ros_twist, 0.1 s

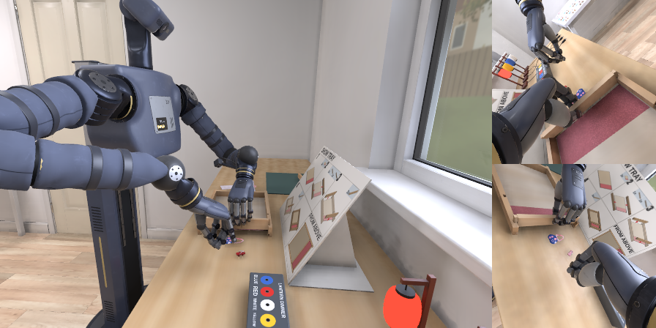R 363 -209 73, 0 0 -100, 67 74 0, 0, tips 12 49 121, 21 49 125, 3 50 125, -12 51 122, -28 87 110. L 377 -36 45, 2 -7 -100, -3 100 -7, 6, tips 15 -34 124, 21 -56 126, 4 -54 125, -12 -51 122, -28 -52 109. Base. Camera 573 -732 408, -22 95 -24, 97 24 2

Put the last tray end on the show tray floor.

right_twist: {linear: {x: 0.000, y: 0.000, z: 0.000}, angular: {x: 0.00, y: 0.00, z: 0.00}}
right_gripper: {position: 0.000}
right_thumb: {thumb_x: 0.000, thumb_y: 0.000, thumb_z: 0.000}
right_index: {index_x: 0.000, index_y: 0.000, index_z: 0.000}
right_middle: {middle_x: 0.000, middle_y: 0.000, middle_z: 0.000}
right_ring: {ring_x: 0.000, ring_y: 0.000, ring_z: 0.000}
right_little: {little_x: 0.000, little_y: 0.000, little_z: 0.000}
left_twist: {linear: {x: -0.006, y: -0.008, z: -0.012}, angular: {x: 0.00, y: 0.00, z: 0.00}}
left_gripper: {position: 0.000}
left_thumb: {thumb_x: 0.000, thumb_y: 0.000, thumb_z: 0.000}
left_index: {index_x: 0.000, index_y: 0.000, index_z: 0.000}
left_middle: {middle_x: 0.000, middle_y: 0.000, middle_z: 0.000}
left_ring: {ring_x: 0.000, ring_y: 0.000, ring_z: 0.000}
left_little: {little_x: 0.000, little_y: 0.000, little_z: 0.000}
cmd_vel: {linear: {x: 0.000, y: 0.000}, angular: {z: 0.00}}
